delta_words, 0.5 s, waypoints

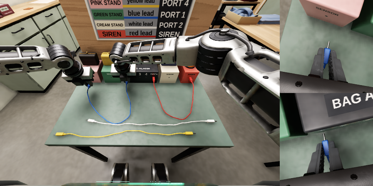R -73 390 414, 0 94 34, 100 0 -1, 11. L -265 378 375, -3 94 35, 100 0 8, 11. Base. Head 0 50. Camera 446, 0 77 64, 100 0 0

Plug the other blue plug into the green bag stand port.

R away 2 close 11 L right 0 close 11 B500500500
